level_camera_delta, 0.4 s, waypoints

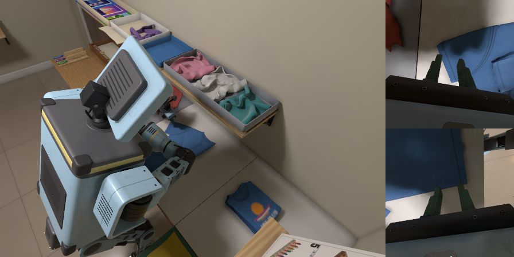R -265 1018 721, 0 100 0, -77 0 -63, 32. L -104 1018 954, 19 97 16, 62 1 -78, 32. Base. Camera 1831, 3 75 66, 100 -3 0

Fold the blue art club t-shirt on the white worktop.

R491503494500500500500 L505502497500497499500 B500500500
